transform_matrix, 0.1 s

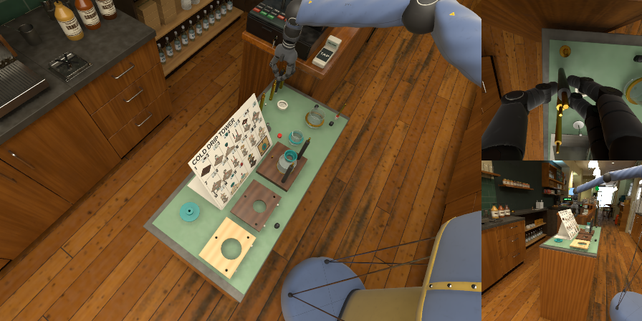R 931 -628 991, 0 0 -100, -100 0 0, 5, tips 0 -16 176, 15 18 178, -15 4 176. Base. Camera 593 352 1910, 21 -43 -88, -82 -56 8
matrix: 0.004 -1.000 0.003 0.931 -1.000 -0.004 -0.002 -0.628 0.002 -0.003 -1.000 0.991; gripper: 0.005; thumb: 0.000 -0.016 0.176; index: 0.015 0.018 0.178; middle: -0.015 0.004 0.176
base: 0.000 0.000 0.000

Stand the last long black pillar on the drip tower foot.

matrix: 0.004 -1.000 0.001 0.931 -1.000 -0.004 -0.001 -0.628 0.001 -0.001 -1.000 1.004; gripper: 0.000; thumb: 0.000 -0.013 0.174; index: 0.015 0.014 0.176
